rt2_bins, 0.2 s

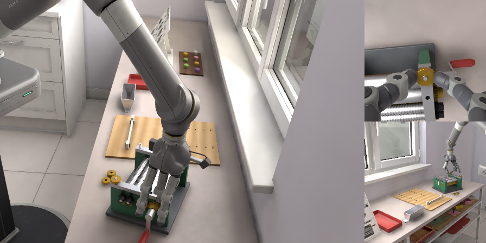R 662 84 146, 0 -1 -100, 2 -100 1, 22, tips 0 -23 175, 30 94 176, 0 22 177, -30 99 175. Base. Camera 961 -597 858, -32 78 -54, 89 44 10

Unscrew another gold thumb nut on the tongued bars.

0 128 127 128 129 128 212 243 128 128 128 128 128 128 128 128 128 128 128 128 128 128 128
